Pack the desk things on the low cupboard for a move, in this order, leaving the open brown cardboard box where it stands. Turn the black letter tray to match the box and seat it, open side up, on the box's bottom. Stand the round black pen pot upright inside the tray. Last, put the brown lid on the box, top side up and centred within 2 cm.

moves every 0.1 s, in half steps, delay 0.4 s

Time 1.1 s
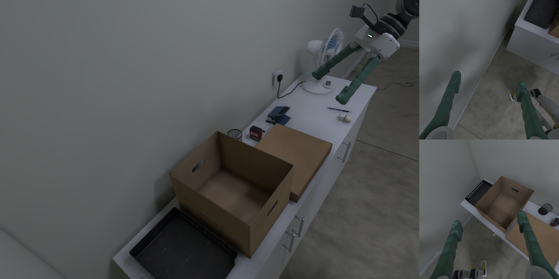C542 R565599400433573488488504599124e674560453 L594611196457590503534513593124e686545148

hold
R500504500 L500504500
R498514499e496512500 L498514499e499508502
R496526500501500498500e492526498 L498524499501500498500e498520504
R497534501e491540500 L498534499e496534503
R498538499e493548501 L497538501e497542501
R500546500e492554502 L499544502500500500500e496546498
R502550501e491558504 L502550501e496548498
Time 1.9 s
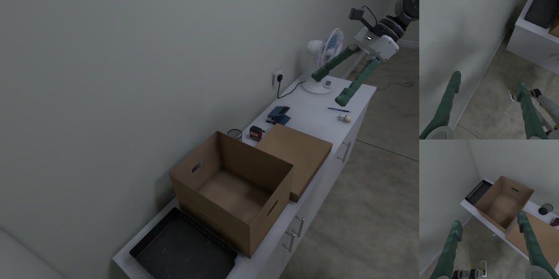C542 R565602400433574489488504599124e673563453 L593615196457590504534512593124e686547148

R500542500e495552502 L502544501e499548497
R500538500e496546498 L500538500e498546499
R500538500e496544498 L501538498e498544499
R500536500e496544500 L501536498e500542500
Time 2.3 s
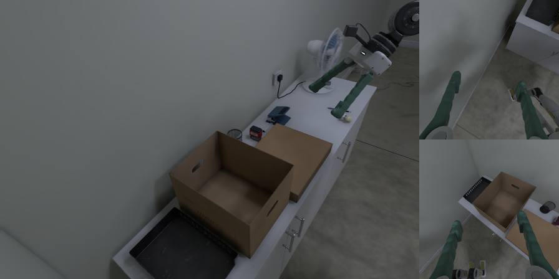C542 R565611400433574489488504599124e671572454 L593623196458591504534512593124e685554148

R502536501e496544500 L500536500e498542499
R502536501e496544500 L500536500e498542499
R500536500e496542500 L500536500e500542500
R500538500e496544500 L500538500e500542500
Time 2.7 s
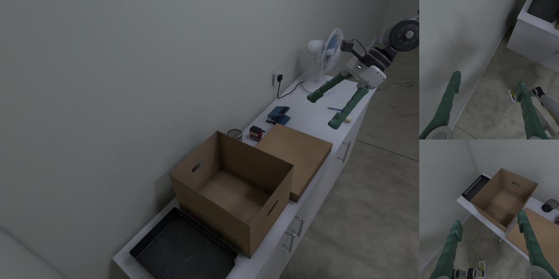C542 R565621400433574489488504599124e670585454 L593633196458590504534512593124e685567147

R500538500e497544501 L500538500e500542500
R500540500e497544501 L500540500e498542499
R500538500e497542501 L500538500e498542499
R501540498e497544501 L500540500e499542497
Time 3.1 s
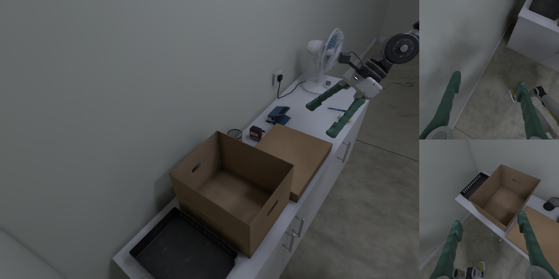C542 R565628400433574489488504599124e669593455 L593640196457590504534512593124e685574147

R501540498e496546503 L500540500e499542497
R500540500e496546503 L502542501e499542497
R500542500e496546503 L500542500499500502500e499542497
R500540500e496544503 L500540500e501540498
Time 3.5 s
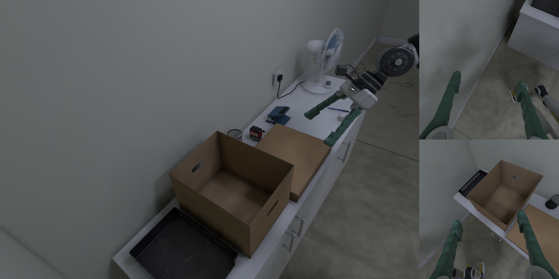C542 R565636400433574489488504599124e669603455 L593649196458590504534512593124e685584147

R500538500e496544503 L499538502e520518522
R500538500e497544501 L499538502e545494552
R501540503e497546501 L498540499501500498500e544496553
R501540503e497546501 L498542499501500498500e518518530
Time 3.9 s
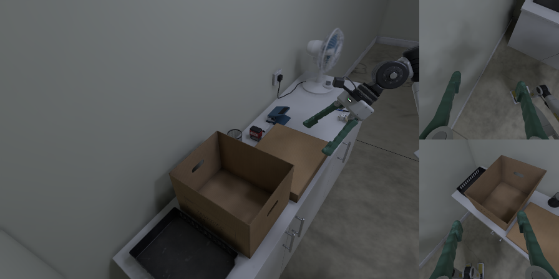C542 R565647400433573488488504599124e667615455 L593659196457590503534513593124e685595146

R500534500500500500500e498544499 L495540497501500498500e498534508
R499524497e502536496 L495534497501500498500e495534502
R501514498e501522498 L496520498501500498500e495522502
Re500508500
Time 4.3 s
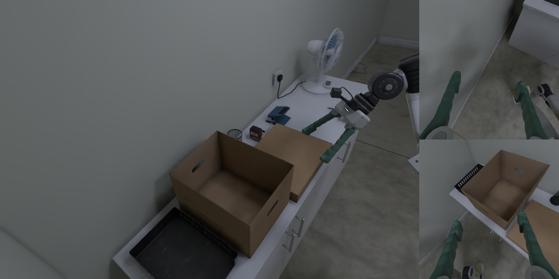C542 R565655401433573488488504599124e666625456 L593668197458591503534512593124e692596155

hold
R500502500500500500500
hold
L500504500
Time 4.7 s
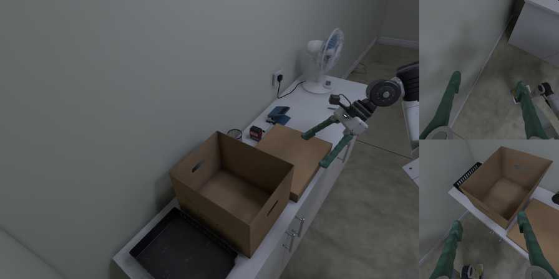C542 R566658400433573488488504599124e666630455 L592673196459591504534511593124e691601156

hold
hold
R496500500497500501500
R491502500495500502500
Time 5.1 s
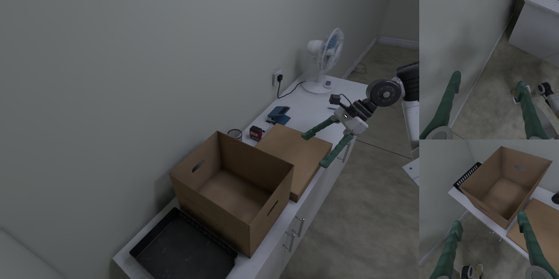C542 R565659400433573489488504599124e666630455 L592673196459591504534511593124e691601156

R487502502494498503500e496518507
R485502503492498502500
R481504501489498503500 L500500500
R475506500489498503500e481534515
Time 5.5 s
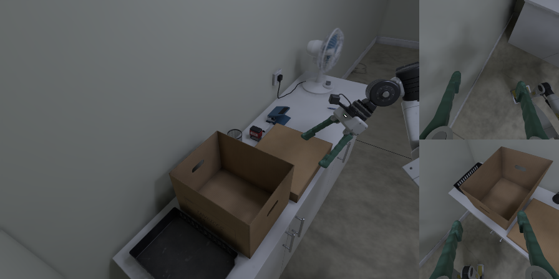C542 R565659400432573487488506599124e665632456 L592673196459591504534511593124e691601156

R470504502488498505500e481532510
R467504498486498504500
R463506493486496504500
R458508493486494504500
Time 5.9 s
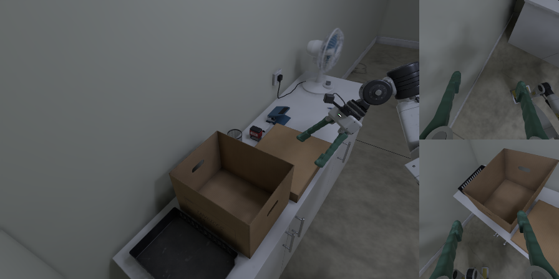C542 R560659401431570480485513598124e663638459 L592673196459591504534511593124e691601155

R454510489485494506500e456548510
R451510485488494505500e447546510
R447512480488494505500e445540505
R445514475489494503500e443534501
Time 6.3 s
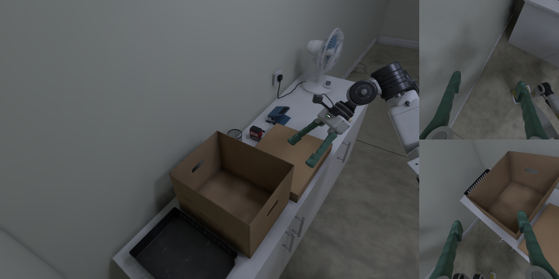C542 R552661400430565471482523596124e656646461 L592673196459591504534511593124e691601156

R444512470491494504500e436532500
R442512464494492503500
R442510460495492504500
R444512456496492503500e438514489 Le498500499
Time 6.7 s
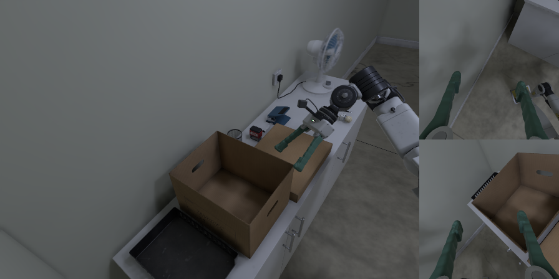C542 R541663396430560461476531592124e644656463 L592673196459591504534511593124e691601156

R445510454498492504500e441506487
R443508449502492505500e434498483 Le498500499
R448512449505492503500e436496479
R452508454505494503500e443492479
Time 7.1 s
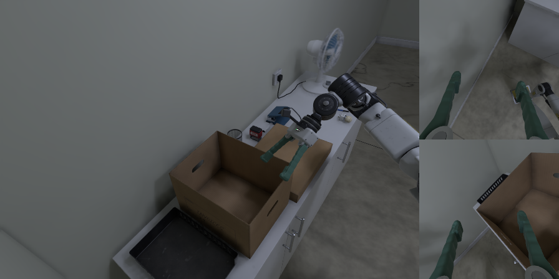C542 R530666388431557455470534589124e632660462 L592673196459591504534511593124e691601156

R456508456507494504500e448488479
R461506458507494504500e455486478
R466506461507496504500e459484480
R469504465509496505500e461482479 Le502500501
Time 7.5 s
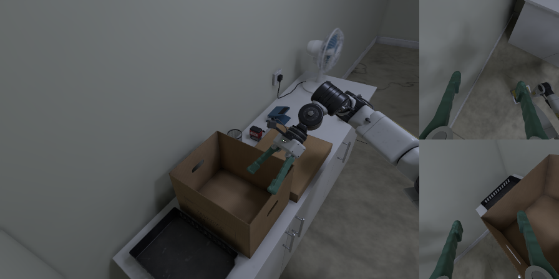C542 R517668377433557452463531588124e614660457 L592673196459591504534511593124e691601155

R471504469510496503500e466478479
R475504475508498502500e471482482
R479500480507498504500e478486486
R485502485507498504500e483490489
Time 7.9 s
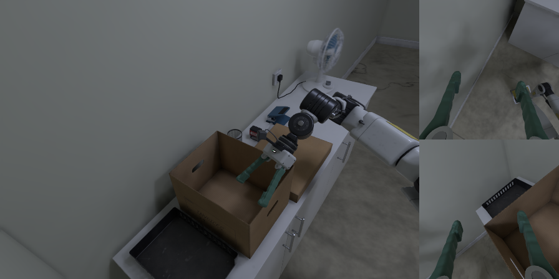C542 R509669368434558453459525588124e605656452 L592673196459591504534511593124e691600155

R491500488505500503500e489488492
R493500492
R496500495502500501500
hold
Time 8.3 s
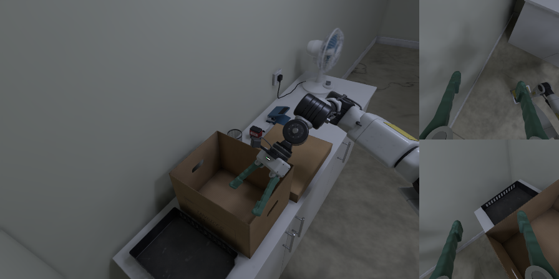C542 R504670364434559455457519588124e599653449 L592673196459591504534511593124e691601156

hold
R486506492501504498472
R468514480502510496460
R445526463503516495460
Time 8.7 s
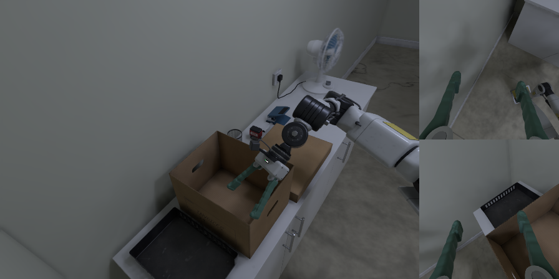C542 R503670362433560456457517588124e598652448 L592673196459591504534511593124e691601156

R428534452506520494460
R418542449507526492460e416478416
R415546452507530492460
R417554460508536493460
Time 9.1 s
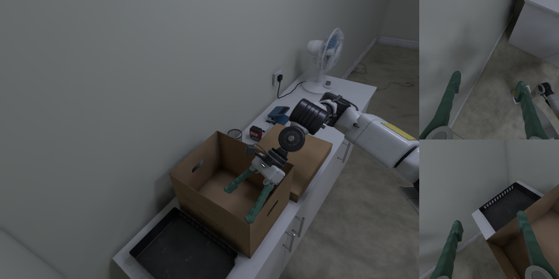C542 R496673358432562461463517591113e590650442 L592673196459591504534512593124e691601156

R423566470510540490461e431472388
R433578489511544488500e444460388
R447582510513548489500e457460390
R467584532513548489500e467464398
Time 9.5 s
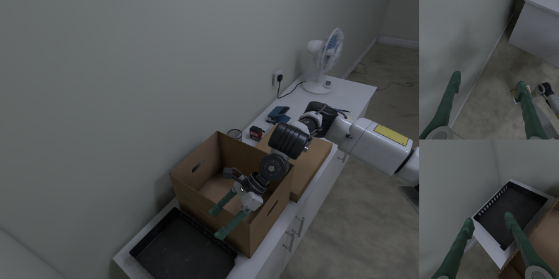C542 R478683348430568479485514598056e572647422 L592673196459591504534512593124e691601156

R484586551511548488500e476474410
R495580559511546488500e483480418
R502578563511544488500e480498419
R505578562511542488500e481514422
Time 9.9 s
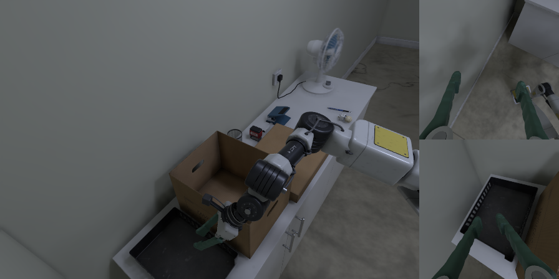C542 R467699348434575504514507599032e563640404 L592673196459591504534512593124e691601156

R508580561511542488500e478538422
R505570555510538490500e479550425
R507564547507534490500
R504544534506524494500
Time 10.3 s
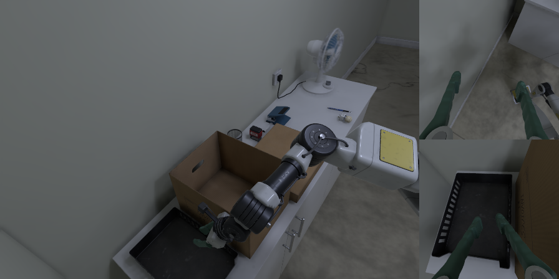C542 R466716361447579530546497589032e559637386 L592673196459591504534511593124e691601156

R505528521505514496500
R503514511504508497500
hold
hold
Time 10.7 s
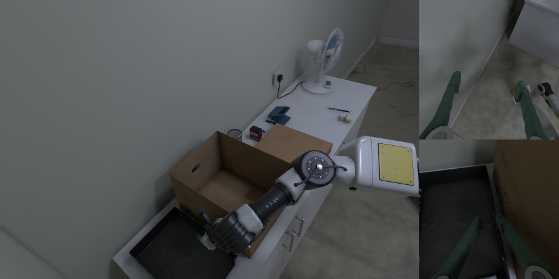C542 R467732373465581548569487571032e554649368 L592673196459591504534511593124e691601156

hold
R494510506500500500503
R489522512500500500493
R486534517
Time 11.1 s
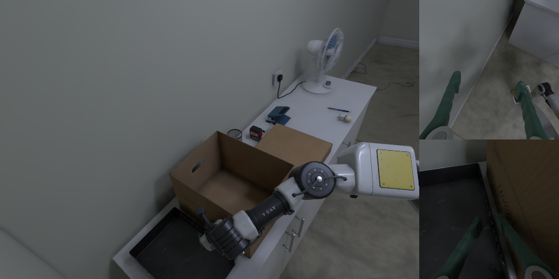C542 R468734374468580551571485569032e553652365 L592673196459591504534511593124e691601156

R483542523500500500486
R481546526
R479544523
R483534518
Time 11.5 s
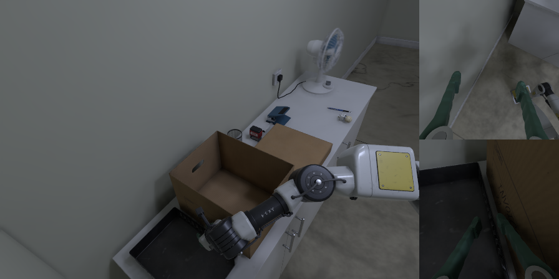C542 R466737376468580551571485569034e553654364 L592673196459591504534511593124e691601156

R491522513
R494510506
R497502501501498503503
hold
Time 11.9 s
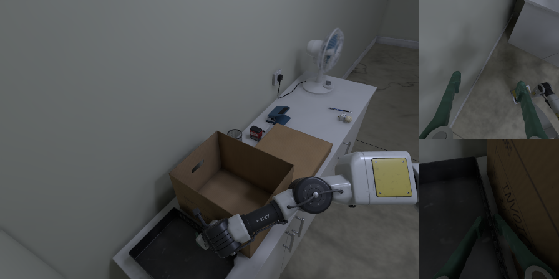C542 R462746381469580551571485568021e553663361 L592673196459591504534511593124e691601156

R500500500500500500479
hold
hold
hold
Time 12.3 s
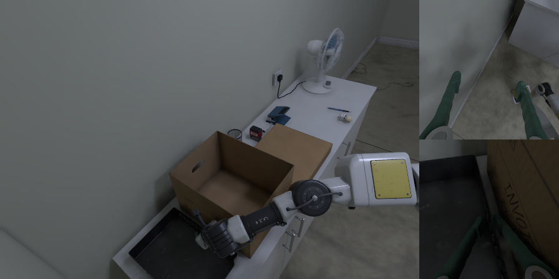C542 R461748382467580551571485569021e553666361 L592673196459591504534511593124e691601156

hold
hold
hold
hold
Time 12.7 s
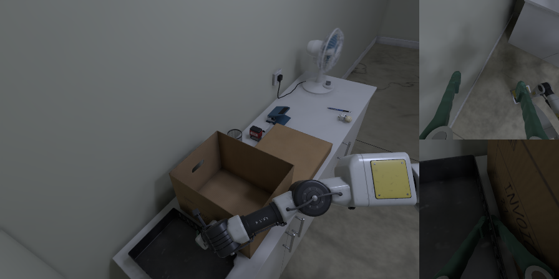C542 R461749382468580551571485569003e553666361 L592673196459591504534511593124e691601156

R496490495497494501500
R491476491496488500500
R485460485493482501500
R485450478489478503500
R481442476486474504500
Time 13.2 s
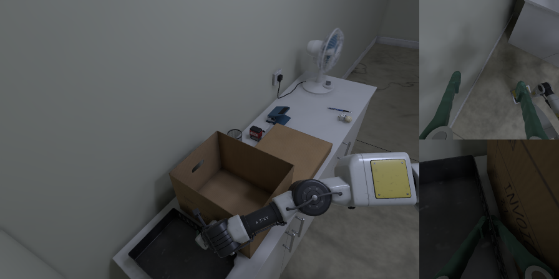C542 R461748382466580550570486570002e553664364 L592673196459591504534511593124e691601156

R479442475486474504500
R478450474485478508500
R479460475483484511500
R483474482484492512500
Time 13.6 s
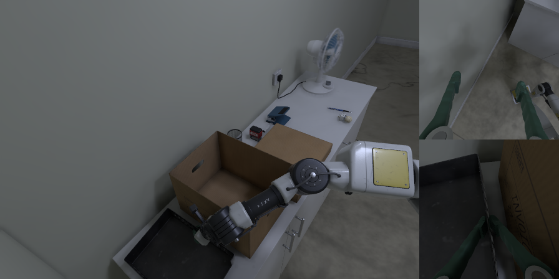C542 R457738378458582538558492581002e554653376 L592673196459591504534511593124e691601155

R490486490487498511500
R494494494492500507500
hold
R501498498
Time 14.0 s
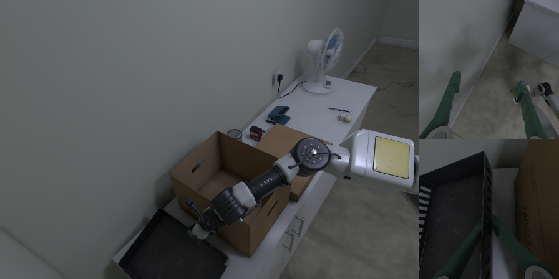C542 R453730373449583524548504588002e556647386 L592673196459591504534511593124e691601155

R501498498496500503500
hold
hold
R500496500
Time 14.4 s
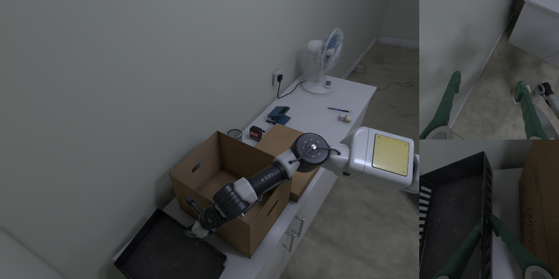C542 R452729372447582521547508588003e557647388 L592673196459591504534511593124e691601156

R500490500 L501494498
R500478500498500504500e503490504 L503482499e499488497
R500466500e504484505 L502470501e498474495
R500456500e504478505 L502462501e497464496
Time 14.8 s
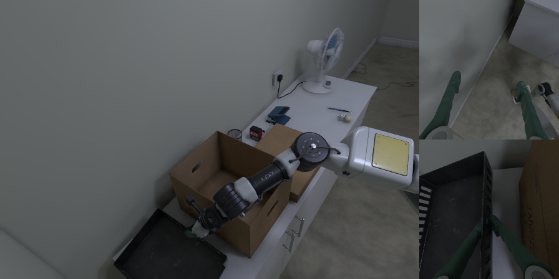C542 R452729372447582521547509588003e557647389 L592673196459591504534511593124e691601156

R502450501e505476503 L502454501e500460500
R500448500e505472503 L500450500e504458502
R500454500e506472501 L500456500499500502500e504460502
R500458500498500504500e504472500 L500460500e502460501
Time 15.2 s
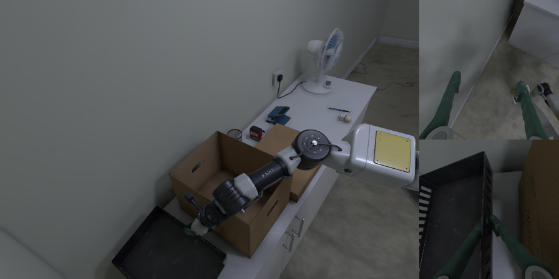C542 R452722372446582521547509588003e558643389 L592667196459591504534511593124e691596155

R499456497e504470500 L500460500e500460500
R501460498e505470498 L501462498e500460500
R500458500e505468498 L501462498e500460500
R500456500e505468498 L500458500e501458503
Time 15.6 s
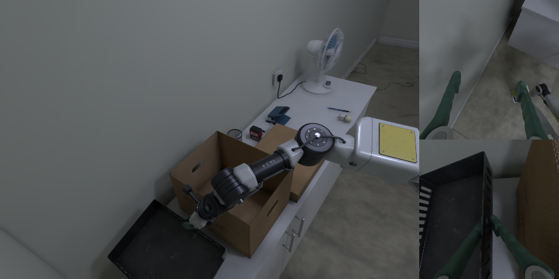C542 R452712372446582521547509588003e558637388 L592657196458591503534512593124e691587156

R501458498e505470498 L502460501e501458503
R501456498e504468497 L502460501e502458501
R500456500e504466497 L500458500e502458501
R500456500e505466498 L500460500e502458501
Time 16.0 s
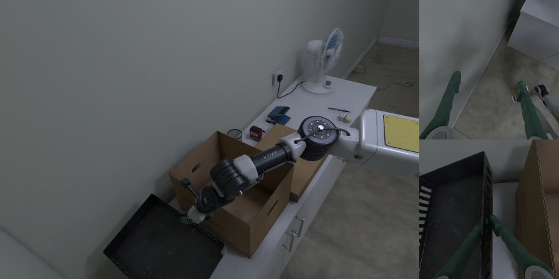C542 R452703372446581521547509588003e559630387 L592648196458591504534512593124e691578156

R500456500e505466498 L500458500e502458501
R502458501e506468497 L500460500e502458501
R500460500e505468496 L503462499e500458500
R500460500e506468494 L503460499e502456501
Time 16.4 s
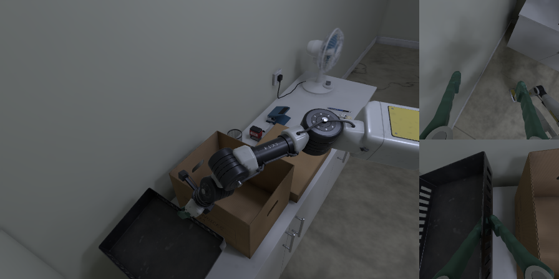C542 R452694372446581521547509588003e560622385 L592639196458591503534512593124e692569156

R501458498e507468492 L500460500e499454502
R503470499e507474490 L500470500e496454500
R502484501e505484491 L500482500e493462496
R500498500497500501500e503498495 L498494499501500498500e493482496
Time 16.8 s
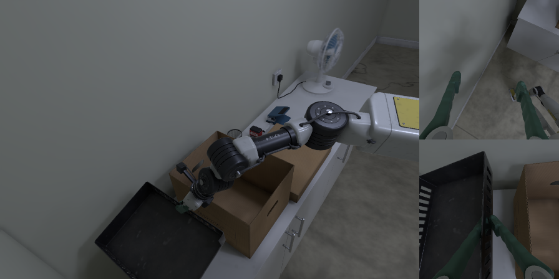C542 R452686373446581521547509588003e561617384 L592631196458591503534512593124e692562156

hold
L500500500
R498488499
hold
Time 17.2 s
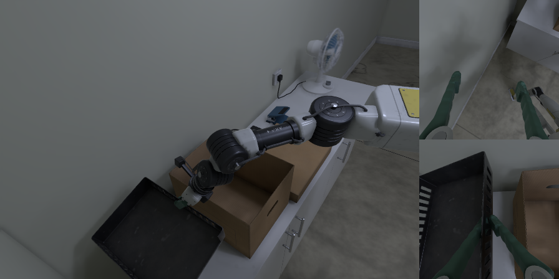C542 R452681372447582521548509587002e562611380 L592626196459591504534512593124e691551156

R501494498
R499482497
R501462498497502501500
R512438504496506503500
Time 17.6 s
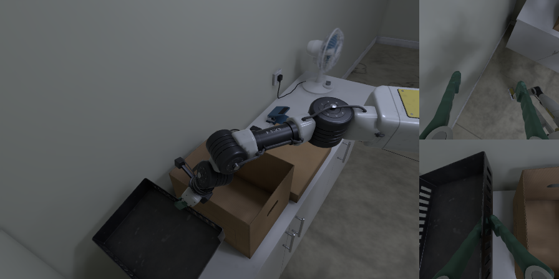C542 R453682372447582521548509587002e562611381 L592626196459591504534511593124e690552156

R526422514496506503500
R540442535496504503500
R550478554495502504500
R556502569494502503500
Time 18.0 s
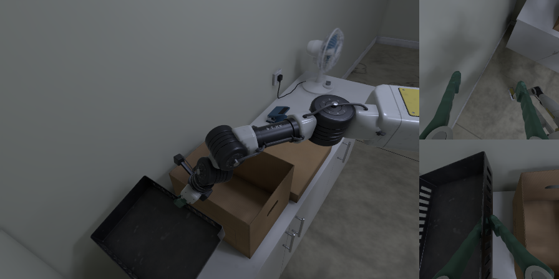C542 R454675372447582522549509587003e563607381 L592626196459591504534511593124e690552156

R561506576492500502500
R568510580494500503500
R573510583494500503500
R575512584494500503500
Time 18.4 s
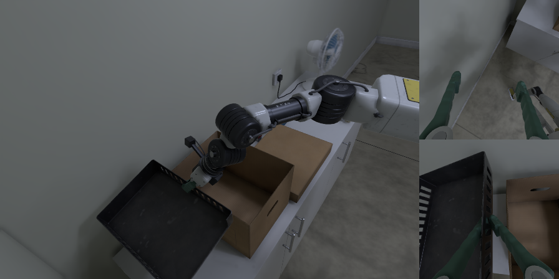C542 R464668383445581522551512585002e568604402 L592626196459591504534511593124e691552156

R572512585494500503500
R572514585494500503500
R572512582494502503500
R572512582494502503500
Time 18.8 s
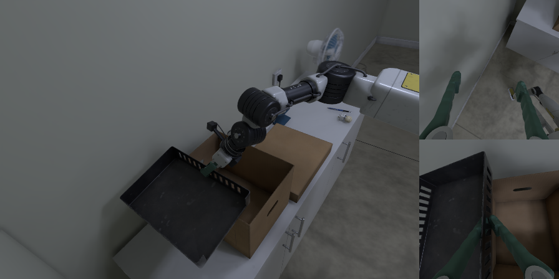C542 R479670400443580519550516585002e582608427 L592626196459591504534511593124e691552156

R572510582494500503500
R573512583494500503500
R572510582494500503500
R566512576497500501500
